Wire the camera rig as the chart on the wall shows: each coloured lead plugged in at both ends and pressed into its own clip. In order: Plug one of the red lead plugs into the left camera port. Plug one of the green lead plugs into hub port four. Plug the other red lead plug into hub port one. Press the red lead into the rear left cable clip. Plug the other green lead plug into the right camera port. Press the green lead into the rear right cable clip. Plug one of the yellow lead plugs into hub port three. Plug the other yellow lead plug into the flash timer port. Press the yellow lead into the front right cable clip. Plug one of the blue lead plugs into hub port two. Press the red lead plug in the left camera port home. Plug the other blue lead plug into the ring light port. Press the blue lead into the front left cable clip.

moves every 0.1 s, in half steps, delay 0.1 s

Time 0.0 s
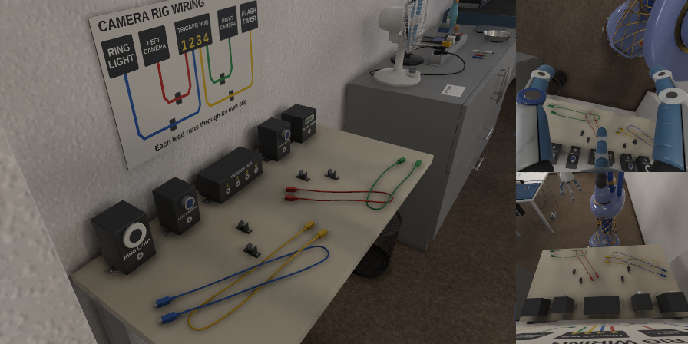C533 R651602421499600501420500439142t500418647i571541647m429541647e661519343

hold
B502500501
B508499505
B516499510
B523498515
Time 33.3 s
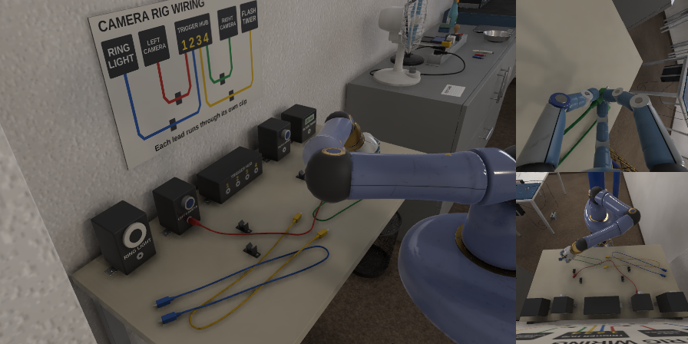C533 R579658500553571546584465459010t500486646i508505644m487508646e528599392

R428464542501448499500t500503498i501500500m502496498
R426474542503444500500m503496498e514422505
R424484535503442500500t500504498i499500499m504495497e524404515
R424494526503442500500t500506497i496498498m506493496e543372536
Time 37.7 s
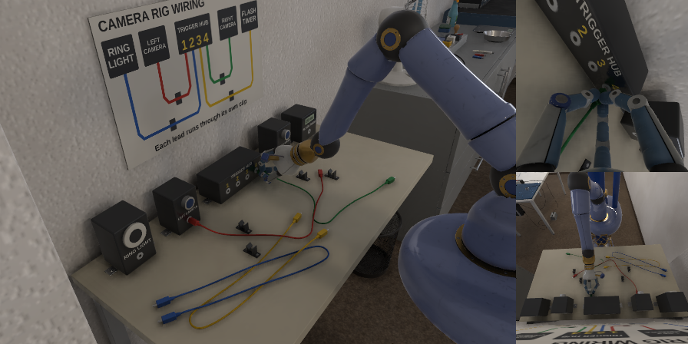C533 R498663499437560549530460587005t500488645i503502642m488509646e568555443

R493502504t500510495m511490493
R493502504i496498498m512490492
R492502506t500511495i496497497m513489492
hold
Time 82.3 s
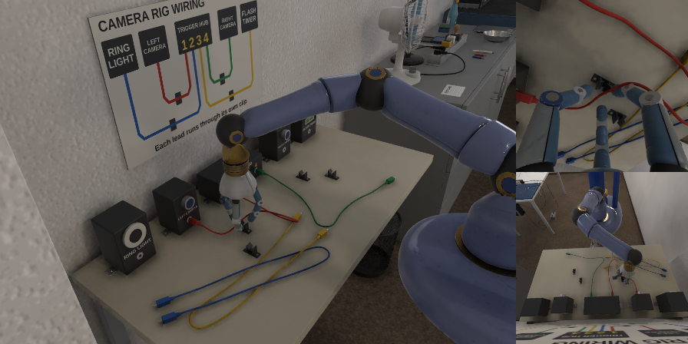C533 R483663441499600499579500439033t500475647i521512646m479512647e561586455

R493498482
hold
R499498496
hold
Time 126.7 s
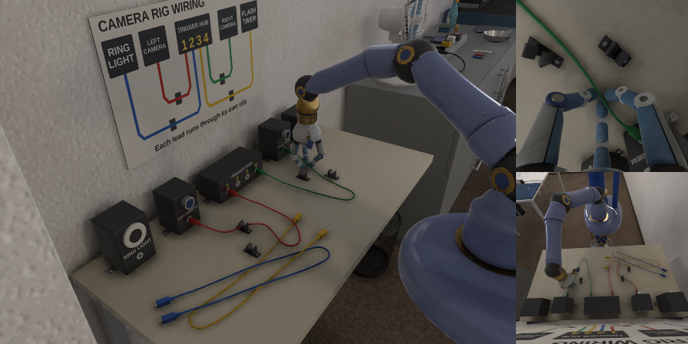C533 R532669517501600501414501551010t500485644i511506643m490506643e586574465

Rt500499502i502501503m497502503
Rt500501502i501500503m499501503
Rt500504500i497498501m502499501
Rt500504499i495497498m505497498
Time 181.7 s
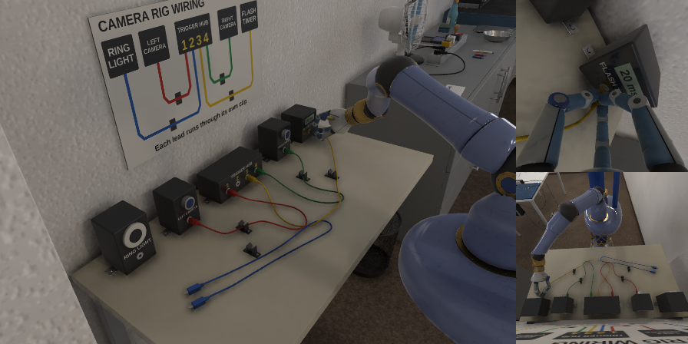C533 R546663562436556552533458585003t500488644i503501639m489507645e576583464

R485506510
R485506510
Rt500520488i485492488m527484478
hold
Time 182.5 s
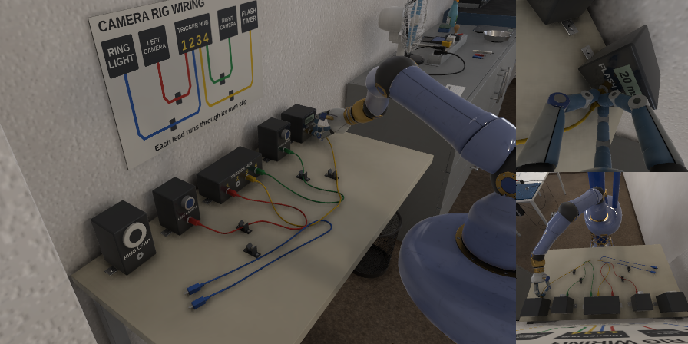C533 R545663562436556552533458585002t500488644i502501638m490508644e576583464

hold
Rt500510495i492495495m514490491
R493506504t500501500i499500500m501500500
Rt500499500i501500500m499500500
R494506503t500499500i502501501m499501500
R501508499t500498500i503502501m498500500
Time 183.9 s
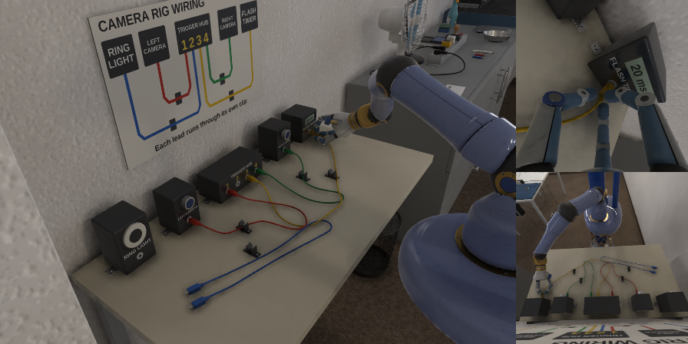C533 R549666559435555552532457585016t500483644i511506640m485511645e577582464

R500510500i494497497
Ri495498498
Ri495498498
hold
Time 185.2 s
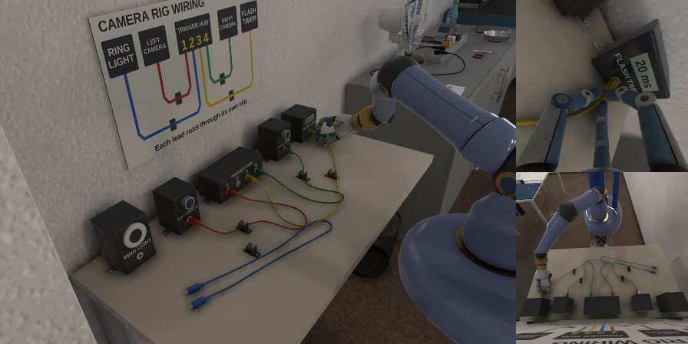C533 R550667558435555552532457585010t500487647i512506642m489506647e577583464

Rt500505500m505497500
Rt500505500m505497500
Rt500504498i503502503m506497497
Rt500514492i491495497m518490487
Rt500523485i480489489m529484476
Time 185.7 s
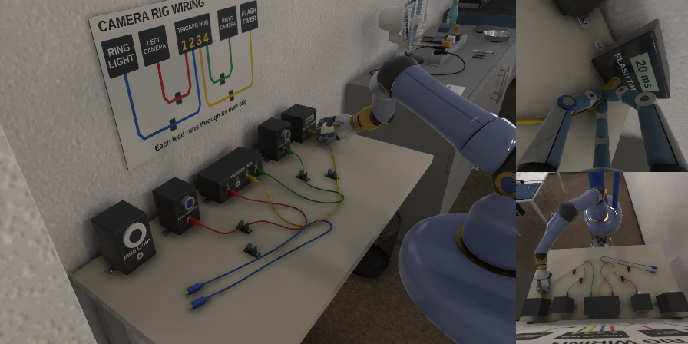C533 R550667558435555552532457585004t500491647i512507642m493504648e577583464

R493504504t500526483i477487485m531482472
Rt500525483
hold
R490506504t500523485i479488487m529483475
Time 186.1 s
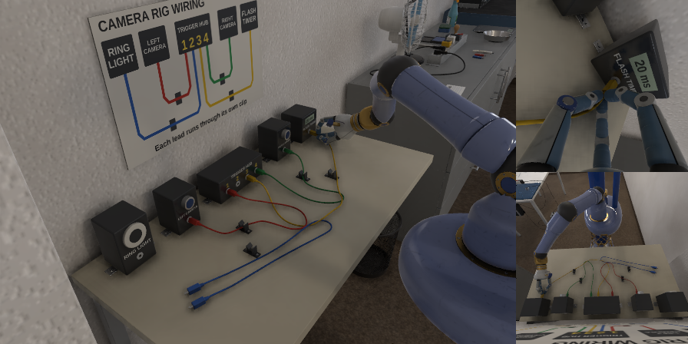C533 R550667558434554553532457584002t500493646i511506642m494504647e577583464

Rt500519488i484491491m525486480
R490502504t500515491i488493495m520488485
R489498506t500511494i493496498m515491490
R487498507t500507497i498499501m510494494
R485498510
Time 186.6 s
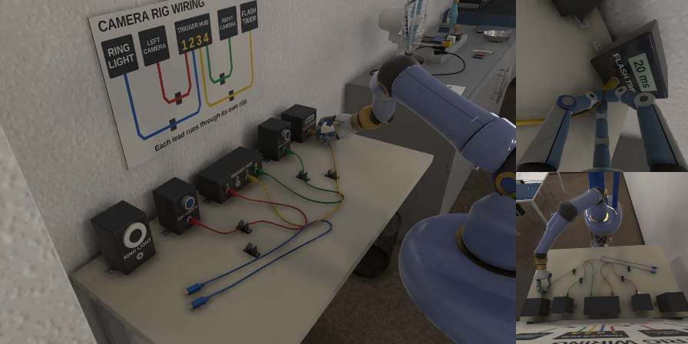C533 R550666559435554552532457584003t500492646i511506641m493504647e577583464

R482500510t500509496m512494493
R480502512t500510495i497499501
R480504512t500511494i496498500m514493491e492514500
R479502513t500512494i495498500m515493491e492514500
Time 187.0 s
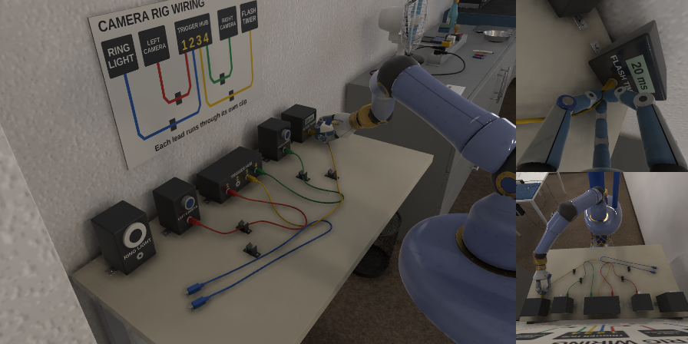C533 R549666559435555552532457585003t500491647i510505641m492503647e577583464

R479504513t500513493i495498499m517492490
Rt500515492i494498499m518493489
R482504510m519492488
R486504506t500516491i493497498m520492487
R487504504t500517490i492497497m521491486
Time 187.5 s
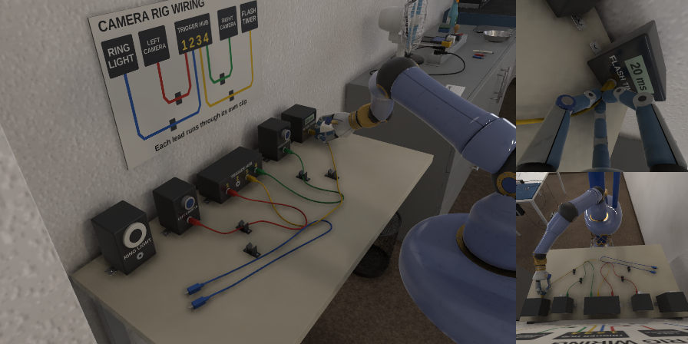C533 R549666560435555552532457585003t500490648i509504640m492501647e576584464

R487504504t500518490i491496497m522491486
Rt500519489i490495496m523490484
Ri489494496m524490484
Rt500520488i488494494m525489482
Rt500521488i487493494m526489482
Rt500521487i486493493m527488481
Rt500518489i488494495m523490484
R489506506t500506494i497499500m510498492
Rt500491499i507505505m494507499
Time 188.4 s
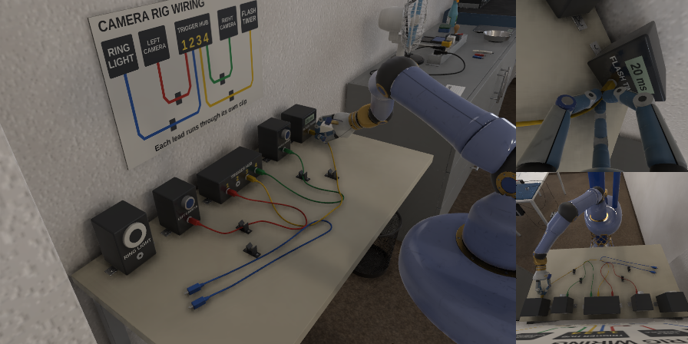C533 R549666559435555552532457585003t500491647i509504640m492501647e576583464

Rt500486500i511507506m488510500
R492506503t500485501i514509508m487511501
R496506499499498499500t500491500i517511509m490507501
R496506499497498497500t500498500i519512510m496503501
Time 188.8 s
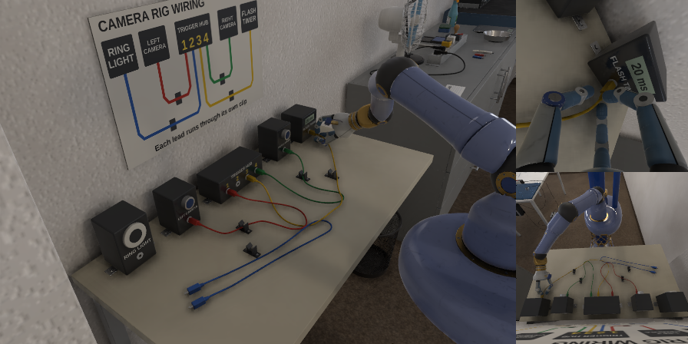C533 R549666559435555552532457585022t500476647i510505640m481511646e576583464

R492506503i520513509
R489506506i521513509m501499500
Ri523514509
Ri524515509
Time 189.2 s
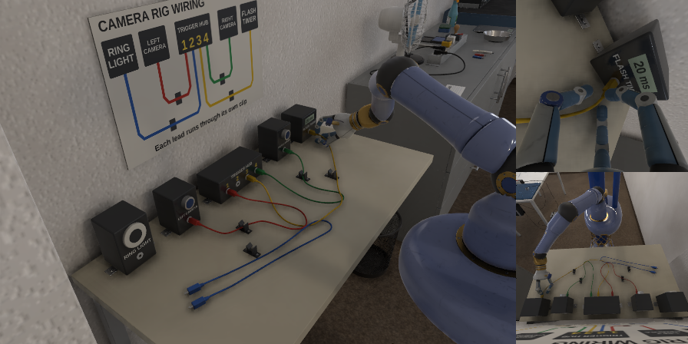C533 R549666559435556552531458585025t500476647i513506642m479512647e576583464

Ri525517509
Ri527518509
R485504507t500505500i512508506m504498500
Ri507505504
Rt500505500i506504504m504498500
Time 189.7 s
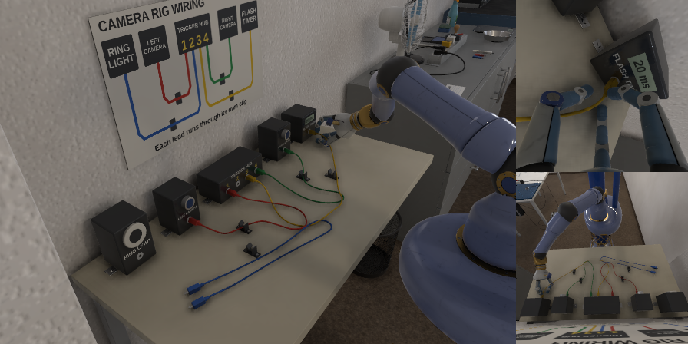C533 R550666559435555552531458585026t500477647i515509643m480511647e577583464

Rt500505500i507504504m504497500
Rt500505500m504497500
Rt500505500m504497500
Rt500505500m505498500
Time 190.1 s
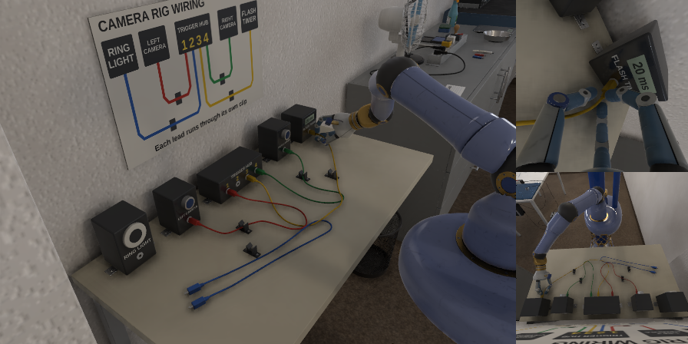C533 R549666559435555552531458585015t500484647i512507641m485508647e576583464

Rt500505500m505498500
Rt500505500m505498500
Rt500505500m505497500
Rt500500499m505497500
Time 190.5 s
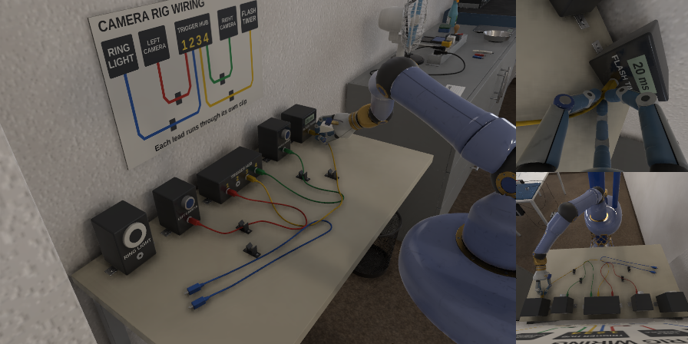C533 R549666559435556552531458585008t500490647i512507641m490506647e576583464

Rm505497500
R489506506t500499499
Rt500511495i499499501m512493492
Rt500521489i488493495m522487481
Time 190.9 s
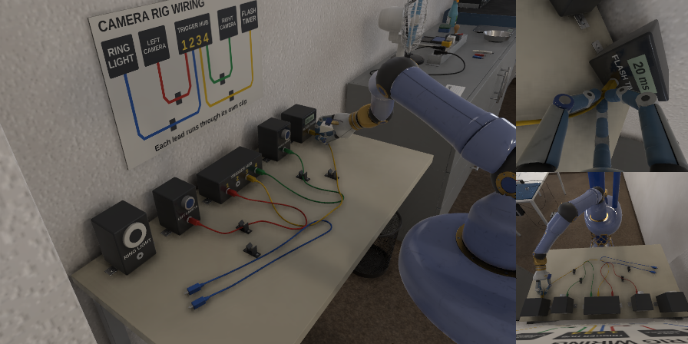C533 R549666559435556552531458585005t500489646i512507641m494504648e576584464

R487504504t500527484i480489488m530483472
Rm529483473
R489502506t500525484
R486502509
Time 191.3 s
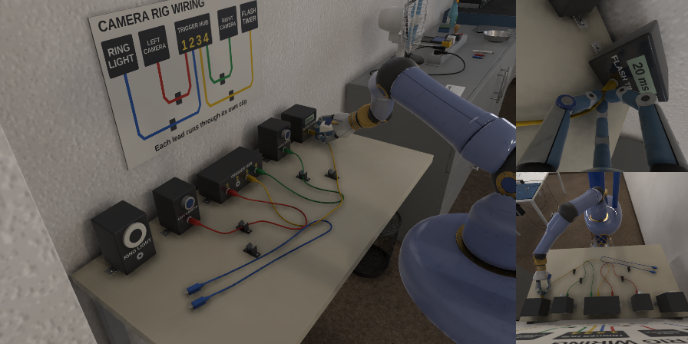C533 R549666559435555552531458585002t500492646i511507640m495503647e576584464

R483502509
R480506512
R478506514
R476506513
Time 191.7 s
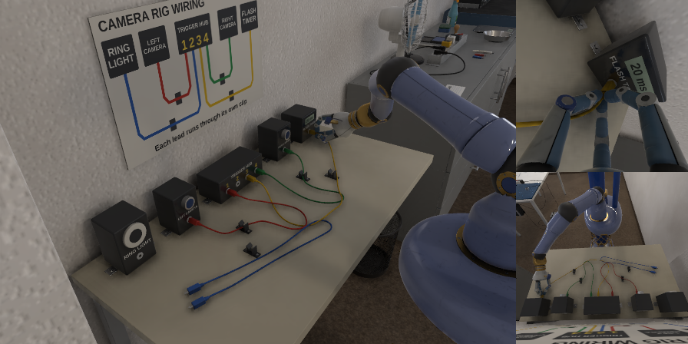C533 R548666560435555552531458585001t500492646i511506639m495502646e577584464

hold
R480506509
R484506504
R486506503
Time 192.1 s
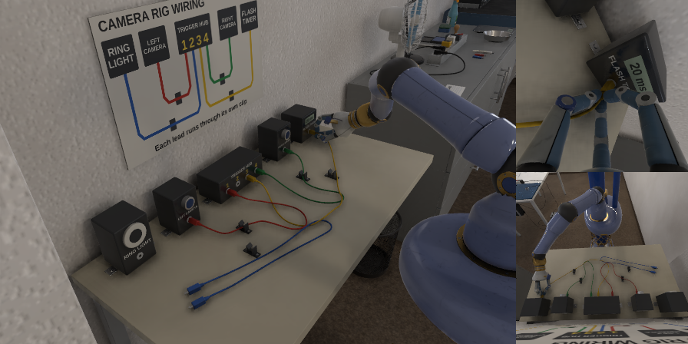C533 R548666560435555552531458585001t500491647i511505639m495501645e577584464

R486506503
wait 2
Rt500522486i484492493m525487479
Rt500508493i493497500m510496491
Rt500491499i505504506m491507499
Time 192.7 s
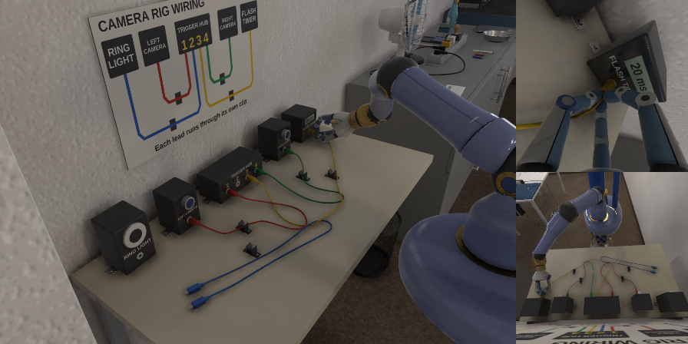C533 R548666560435555552531458585001t500492647i511505639m495501645e577584464

Rt500485500i510506508m485511501
Rt500485501i513508509m484512502
Rt500490501i517510510m488508502
Rt500497500i520511511m496502501
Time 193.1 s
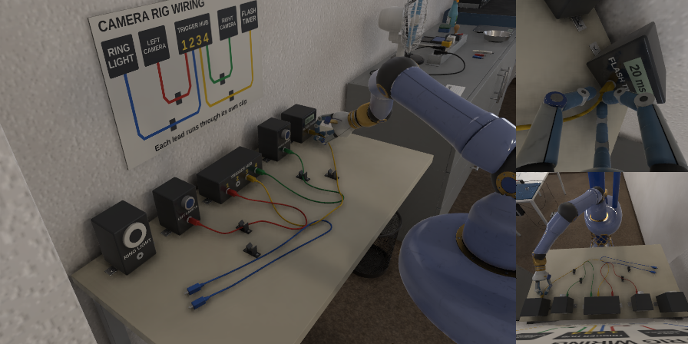C533 R548665560435555552531458585018t500479646i508505639m484510646e577583464

Rt500501500i522513512
R494496500i524514512
R504476490497500497500i527516512
R510460482489494486500i527516510
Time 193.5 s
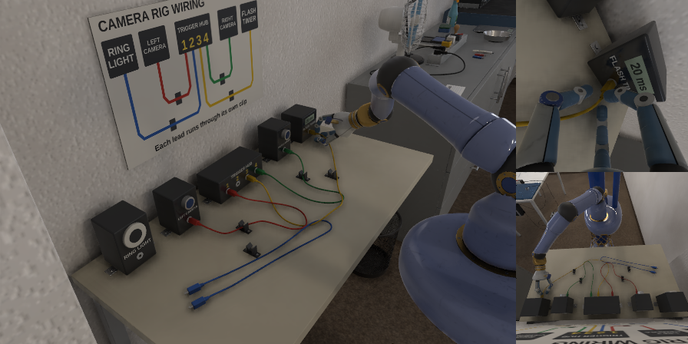C533 R549665559435556551531458585024t500476647i511506642m479512647e577583464

R517458474474484466500i510506502e486464480
R520466474467478451500i491495496e479486485
R517476472466476444500i487492495e476508490
R512484467467478442500i490494496
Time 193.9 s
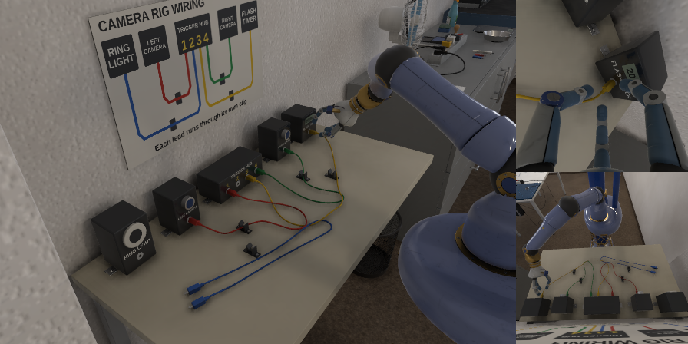C533 R552658554444574536515466593039t500477647i531518650m479512647e574576461

R509492459470478442500i495497498
R502498463477466449500
R498504476488446466500
R498508484494430477500
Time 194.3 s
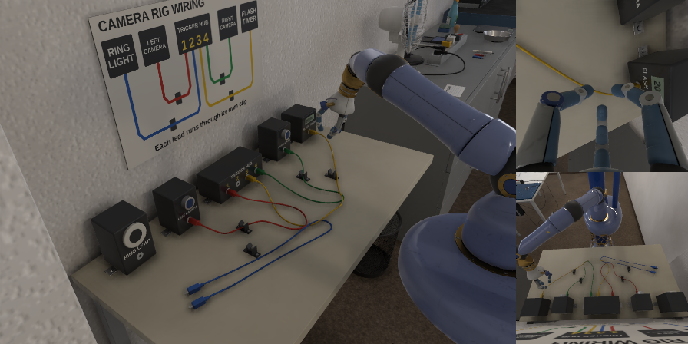C533 R554657546473596511486485598032t500477647i521512647m479512647e570581460

R497508489497424483500
R494508489500422486500
R494508492503424486500
R494508492506424486500
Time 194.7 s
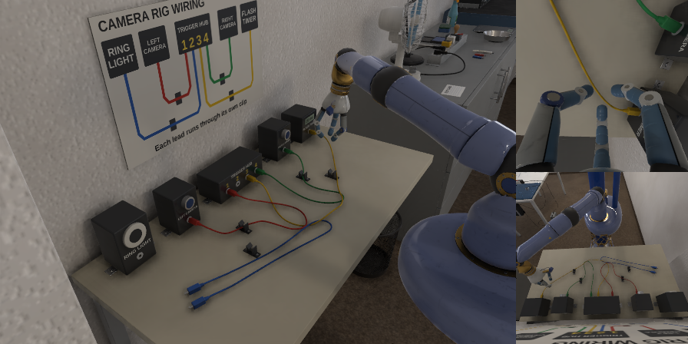C533 R554658543485599498437492577032t500477647i521512646m479512647e575590465

R496510490507424487500
R496510490508424489500
R494510489508426489500
R496508490508442491500
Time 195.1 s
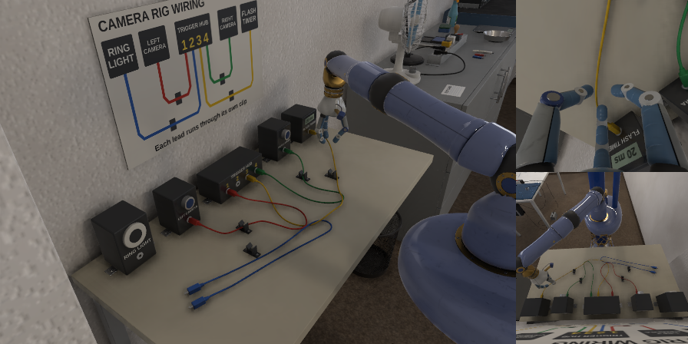C533 R553661541496600498405497531032t500477647i521512646m479512647e573593464

R499504496504470496500
R501500499501492499500
hold
R499500499
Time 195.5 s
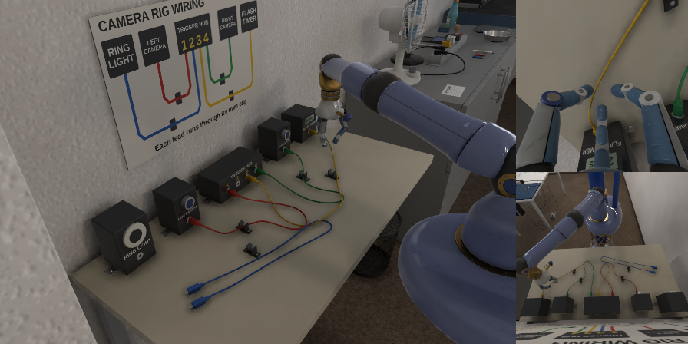C533 R553662540500600501400500504032t500477647i521512646m479512647e569591461

hold
hold
hold
R499514516500492500500t500501500m501499500
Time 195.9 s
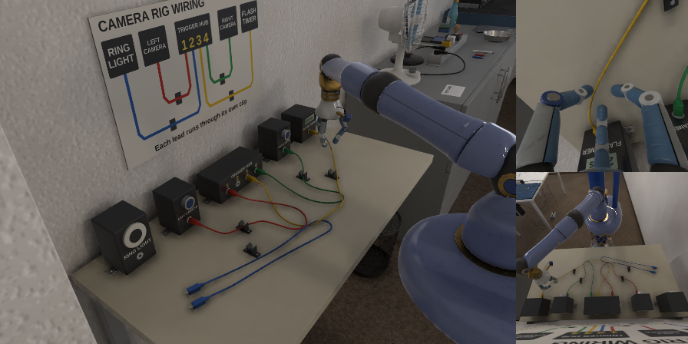C533 R553662540500600501400500505032t500477647i521512646m479512647e568591461

R500530528500486500500t500505498i494496497m507496497
R503540525500488500500t500502500i498499500m502499500
R503536514501492501500t500503499i496498499m504498499e575572535
R500522506t500508497i491495496m509495496e555550523
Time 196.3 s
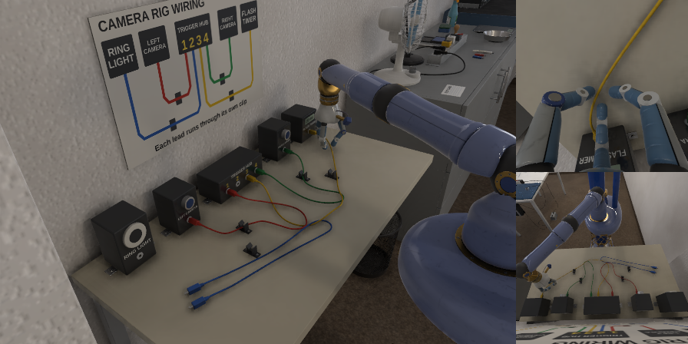C533 R553668544501600501400501497025t500480646i518510645m483510646e577600467

Rt500499500i500500501m500500501e527522510
R499500499t500503499i496498498m505497498
Rt500495502i505503503m494503503
hold
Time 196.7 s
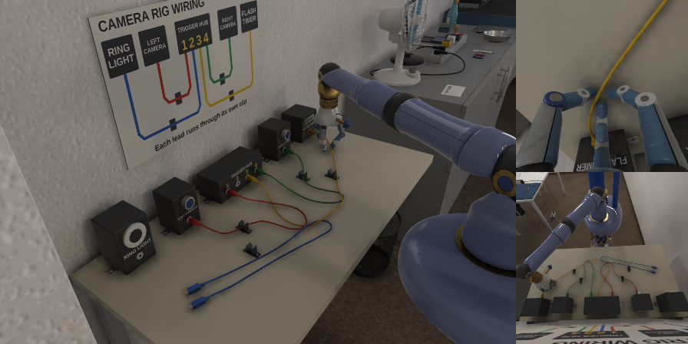C533 R553670544500600502400500496017t500482645i514508644m487508645e585607470

Rt500499502i502501502m499501502
Rt500503501i498499501m502499501
hold
Rt500505500i496498500m504498500
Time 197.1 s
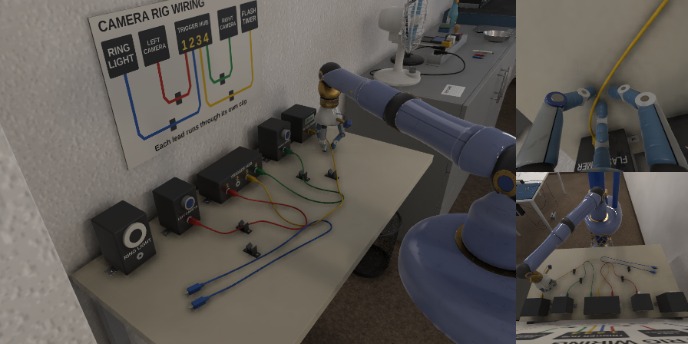C533 R553669544500600502400500496019t500482647i516509646m486508646e586608470

Rt500505500i496498500m504498500
Ri496498500
Rt500505498i493496497m507496497e480486495
R500496497t500511495i486492492m514492492e430446477
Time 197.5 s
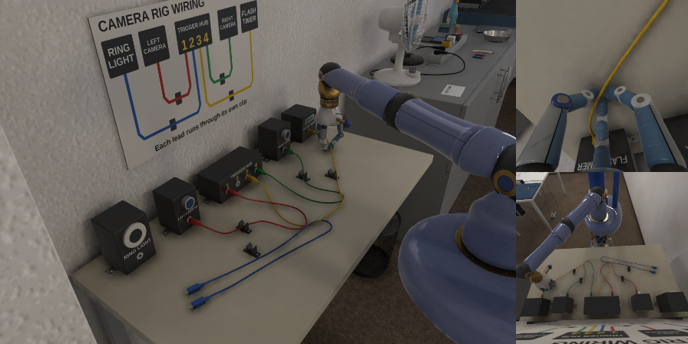C533 R553669544500600502400500496010t500488646i512507646m489506646e586608470

R501488487t500513494i484491490m516491490e396418457
R500480469t500508496i490494494m510494494e409420453
R505472458501504499500t500496502i504502503m495503503
R502470441499508499500
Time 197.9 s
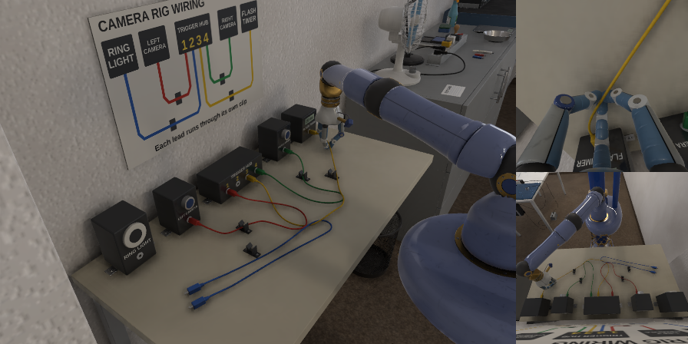C533 R553667541499600501400499496000t500493644i506503644m494503644e571595464

R498472428500520497500
R496480426500532497500m498501501
R495484425499540499500
R494488429499542499500
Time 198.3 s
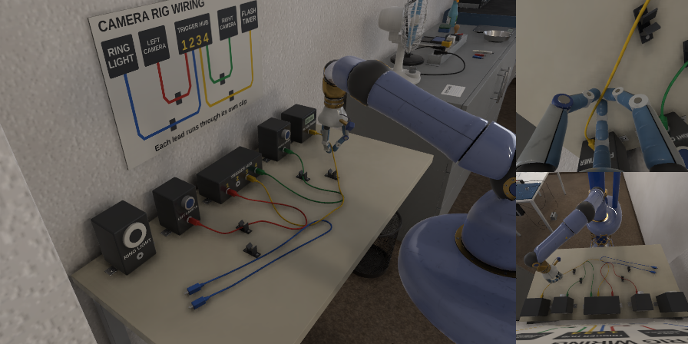C533 R553662527499600502401499513007t500489646i510505646m489506647e557580450

R491492429497544497500
R487494431497544497500
R485496432499542499500
R484498434499540499500
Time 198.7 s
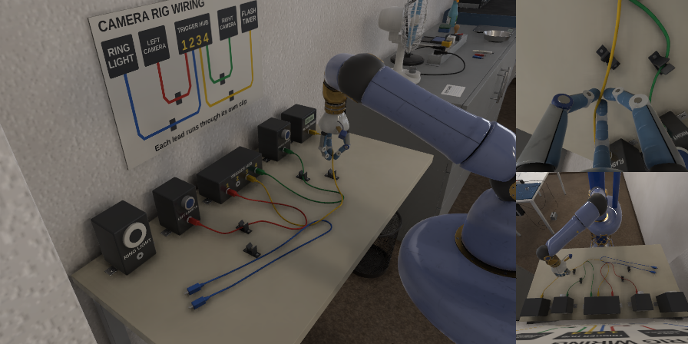C533 R551661512500600502410500544008t500488646i510505646m489506647e549573437

R485500444499530499500m501499499
R490500456499520499500
R494500475
hold
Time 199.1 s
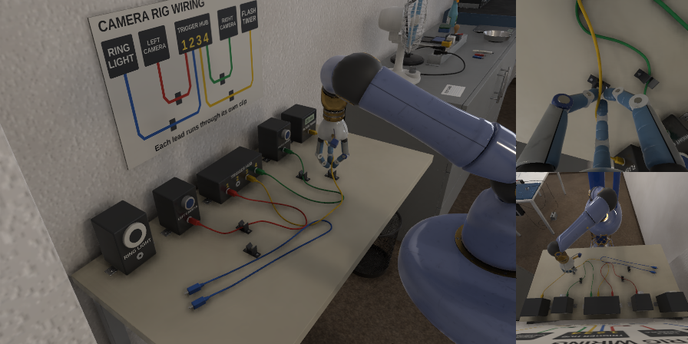C533 R548661501501600502420500561008t500488646i510505646m489506647e544569426

Rm502499499
R501500501500502500500t500500501m502499500
hold
Rm501498500
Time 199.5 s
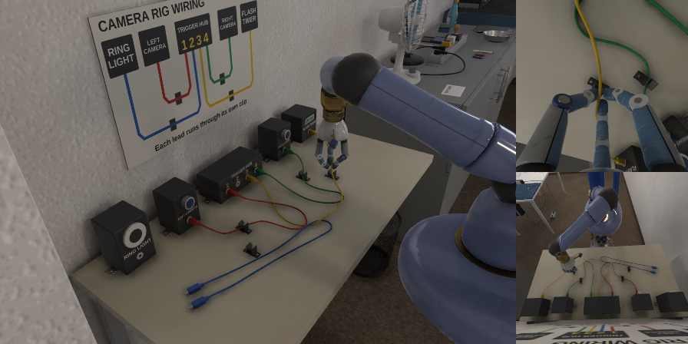C533 R548661501501600501421500561007t500488647i510505646m490506647e544569425

hold
R499498499500504500500t500498499i502502500m498500499
R497498497500518500500t500492499i507505500m492503499
R496500496500534500500t500484499i512507500m486507499
R494502497500548500500t500481499i513507500m483509499
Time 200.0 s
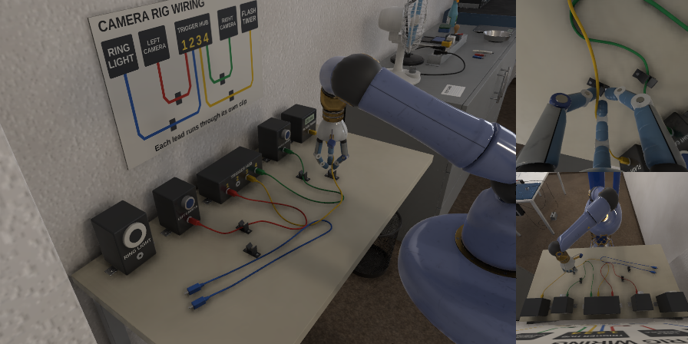C533 R548660501501600501427500568016t500483647i513508646m487508646e544569425

R494504500500554500500t500489499m489506500
R496506504500552500500t500497500m496503501
R497504503500548500500i498499500
R500504503500538500500t500506499i491495497m507496498
